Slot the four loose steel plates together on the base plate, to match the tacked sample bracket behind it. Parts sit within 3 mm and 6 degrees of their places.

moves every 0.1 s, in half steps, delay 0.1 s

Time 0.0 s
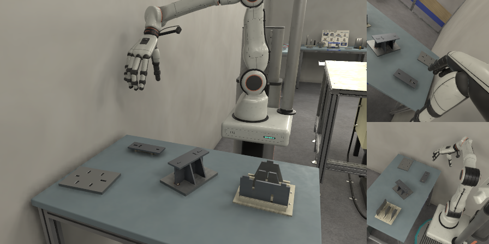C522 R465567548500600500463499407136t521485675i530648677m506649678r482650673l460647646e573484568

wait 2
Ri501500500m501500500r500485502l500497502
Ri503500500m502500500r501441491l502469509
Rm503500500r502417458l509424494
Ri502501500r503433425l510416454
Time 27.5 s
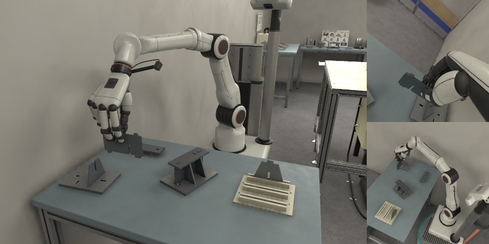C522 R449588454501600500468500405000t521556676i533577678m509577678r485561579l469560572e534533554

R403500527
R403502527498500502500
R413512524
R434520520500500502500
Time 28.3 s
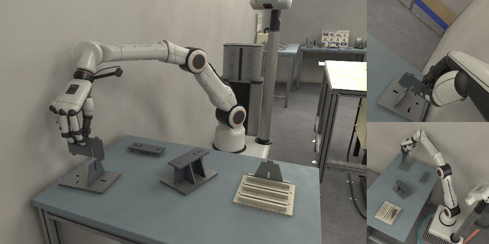C522 R418595461500600500468500405000t521556676i533577678m509577678r485561579l469560572e511546547

hold
hold
hold
R502496502
hold
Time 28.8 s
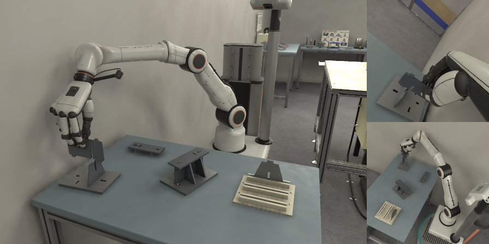C522 R418596461500600500468500405000t521556676i533577678m509577678r485561579l469560572e512546548

R506496503
hold
hold
hold
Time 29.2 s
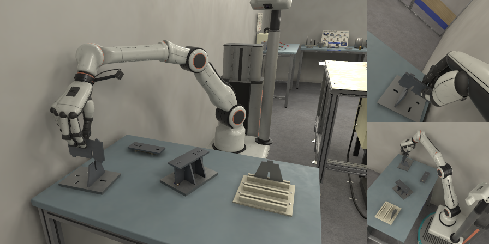C522 R419596462500600500468500405000t521556676i533577678m509577678r485561579l469560572e512545548

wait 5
R504498500498496498500
R504502500496494498500
R502502500496494500500
R502500500
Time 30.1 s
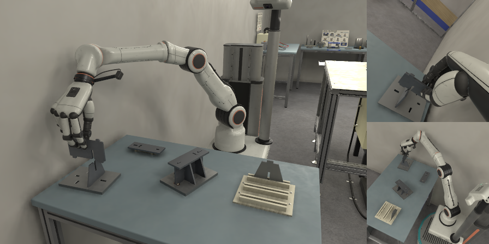C522 R419597461501600498471499404000t521556676i533577678m509577678r485561579l469560572e511546548

R502508500
R504516500
R504524500
R502526502
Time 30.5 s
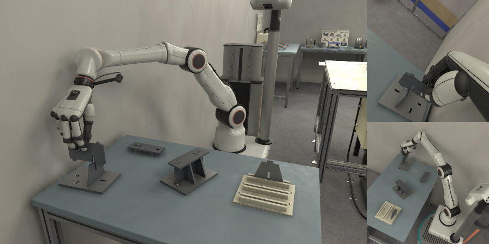C522 R419600461501600498472498404000t521556676i533577678m509577678r485561579l469560572e512545548

R502530502
R504528502
R504526502
R502524502
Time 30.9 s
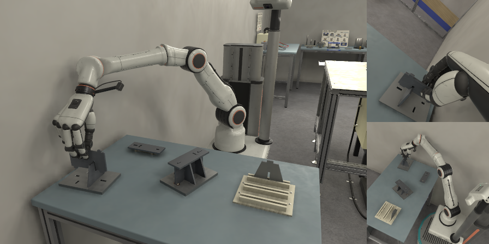C522 R419608461501600498472498404000t521556676i533577678m509577678r485561579l469560572e512545548

R502520500
R504516500
R504510500
R502504502t503532486
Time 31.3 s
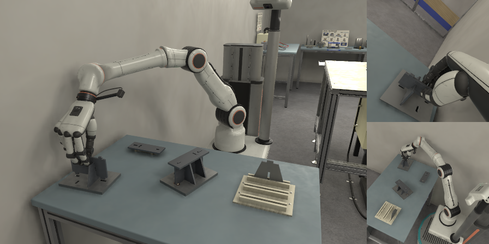C522 R419613461501600498472498404000t521556676i533577678m509577678r485561579l469560572e512545548

R502502502
R502504502
R504506500
R504504500
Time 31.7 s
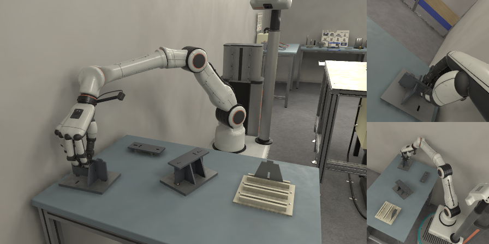C522 R419615461500600498472498404000t521556676i533577678m509577678r485561579l469560572e512545548

R502502500
R502500502
hold
hold
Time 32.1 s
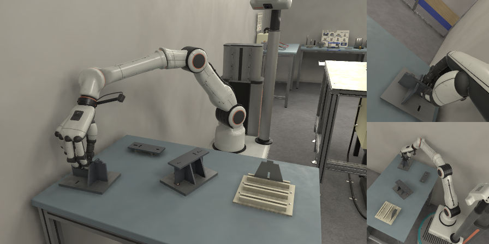C522 R419616461500600498472498404000t521556676i533577678m509577678r485561579l469560572e512545548

R504498500
hold
R504500500t502524491i498487495m499486494
Rt501508497i499495498m500495498
Rt500499500i500501500m500501500
R504498500t500499500i499501500
Rt500499500i500502500m500502500
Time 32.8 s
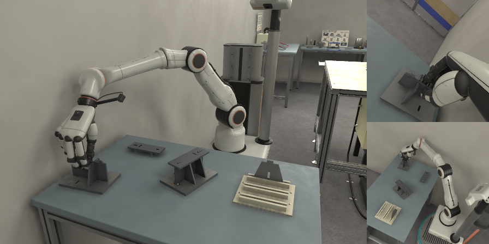C522 R419616461500600498472498404004t521554677i533579678m509578679r485561579l469560572e512545548

Rt500499500i500502500m500502500
Rt500495500i500506500m500507500r500499502l500499502
R502498502t500494500l500500504
Rt500496500r500497508l501498505
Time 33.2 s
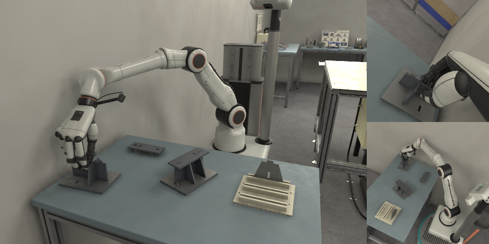C522 R419616461501600498472498404014t521549677i533584678m509584679r485560581l468559574e512545548

R502496502m500501499r500498505l502497508
R502482502i501500500r501496506l501498505
R502464502r501498505
R508438501l500500502
